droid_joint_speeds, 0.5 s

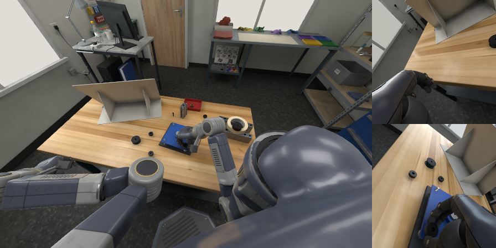R joints 69 3 -54 119 28 -92 -36, 399 -205 864, 0 1 -100, 86 51 0, 20, tips 14 28 125, 23 63 125, 6 63 125, -10 42 57, -22 42 51. L joints -46 64 86 117 -34 -89 -63, 461 258 942, 0 0 -100, -100 0 0, 73, tips 15 -3 125, 24 -91 126, 6 -91 126, -10 -40 66, -21 -39 60. Torso joints 580. Base. Head -30 50. Camera 99 -40 1438, 56 -32 -76, -50 -87 0

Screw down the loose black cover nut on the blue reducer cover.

[0.08, -0.49, -0.72, 0.11, -1.83, 0.20, 1.90, 0.95, 0.000, 0.000, 0.000, 0.000, 0.000, 0.000, 0.000, 0.000, 0.000, -0.002, 0.002, -0.002, 0.000, 0.000, 0.000, 0.00, 0.00, 0.00, 0.00, 0.00, 0.00, 0.00, 0.24, 0.000, 0.000, 0.000, 0.000, 0.000, 0.000, 0.000, 0.000, 0.000, 0.000, 0.000, 0.000, 0.000, 0.000, 0.000, 0.000, 0.000, 0.000, 0.000, 0.00, 0.00]
